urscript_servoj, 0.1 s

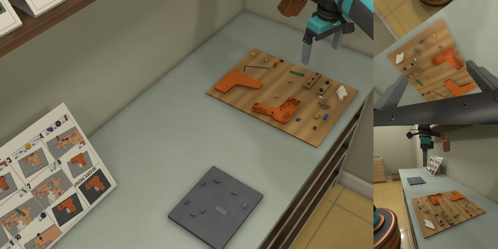R joints 12 -4 90 0 94 -13, 598 -115 293, 0 -1 -100, -2 100 -1, 110. Camera -66 717 1060, 60 -34 -73, -53 -85 -4
servoj([0.2084, -0.0711, 1.5742, -0.0082, 1.6386, -0.2336])
rq_move(0)

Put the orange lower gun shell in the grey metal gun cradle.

servoj([0.1636, -0.0603, 1.5689, 0.0039, 1.6307, -0.1940])
